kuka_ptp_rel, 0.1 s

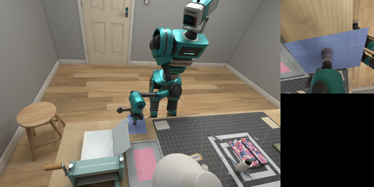R joints 51 -23 71 116 138 104 12, 332 -351 35, -3 1 -100, -100 0 3, 0. Torso joints 455. Camera 831 -489 695, -74 22 -63, 18 98 12

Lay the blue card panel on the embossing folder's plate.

PTP_REL {A1 1.79, A2 0.09, A3 -2.40, A4 1.14, A5 -2.76, A6 1.99, A7 0.10}
